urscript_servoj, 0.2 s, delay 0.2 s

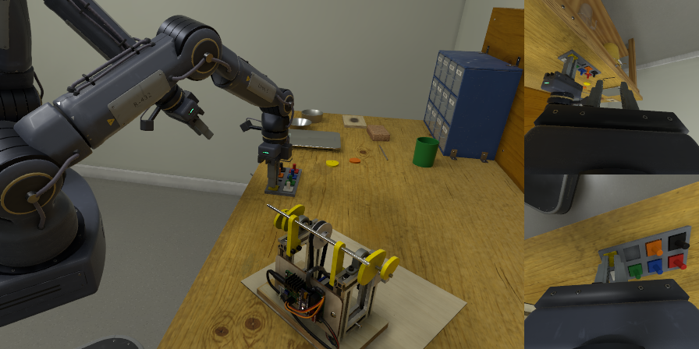R joints -18 70 -9 55 -12 61 76, 619 -56 850, -1 0 -100, 83 56 0, 9. L joints -72 42 -48 120 -57 16 96, 472 59 984, 63 12 -77, -19 98 0, 32. Torso joints 530. Camera 112 -786 1308, 49 75 -44, 84 -54 1
servoj([-0.3068, 1.2159, -0.1597, 0.9565, -0.2122, 1.0729, 1.3351]) # right
rq_move(234) # right
servoj([-1.2625, 0.7397, -0.8322, 2.0936, -0.9975, 0.2853, 1.6758]) # left
rq_move(182) # left
set_torso([0.530])

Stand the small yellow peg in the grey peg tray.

servoj([-0.3085, 1.2098, -0.1611, 0.9689, -0.2138, 1.0596, 1.3372]) # right
rq_move(181) # right
